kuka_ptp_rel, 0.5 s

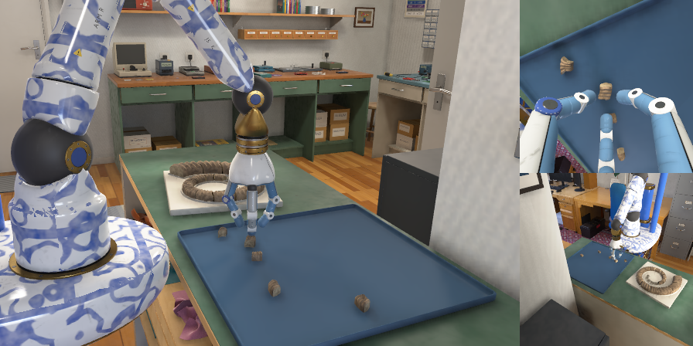R joints -39 19 -37 130 22 35 37, 410 57 54, 1 0 -100, 62 -79 0, 32, tips 0 -24 147, 21 12 146, -21 12 146. Torso joints 530. Base. Camera 78 -716 441, 39 86 -32, 91 -41 2

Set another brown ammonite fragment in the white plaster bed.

PTP_REL {A1 0.72, A2 0.58, A3 0.43, A4 0.15, A5 0.66, A6 -0.60, A7 -0.72}
GRIP(32.6)
